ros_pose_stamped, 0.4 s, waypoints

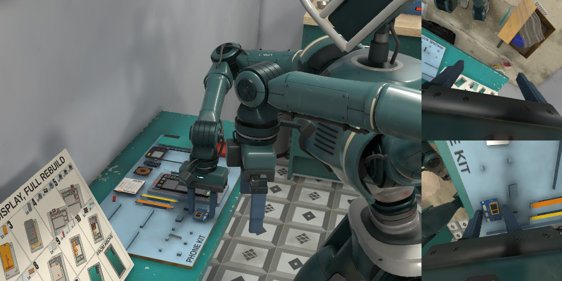R 350 -166 809, 0 0 -100, 94 -34 0, 42. L 307 282 1098, 0 0 -100, 0 100 0, 110. Base. Camera 456 1147 1625, -8 -90 -43, -100 7 4
right_pose: {position: {x: 0.3499, y: -0.1661, z: 0.8087}, orientation: {x: 0.820, y: 0.573, z: 0.001, w: 0.000}}
right_gripper: {position: 0.0418}
left_pose: {position: {x: 0.3065, y: 0.2820, z: 1.0983}, orientation: {x: 0.000, y: -1.000, z: 0.000, w: 0.000}}
left_gripper: {position: 0.1100}
base: {forward: 0.0000, left: 0.0000, turn_left: 0.000}

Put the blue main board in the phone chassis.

right_pose: {position: {x: 0.3498, y: -0.1659, z: 0.8089}, orientation: {x: 0.820, y: 0.573, z: 0.001, w: 0.000}}
right_gripper: {position: 0.0298}
base: {forward: -0.0001, left: 0.0000, turn_left: 0.000}
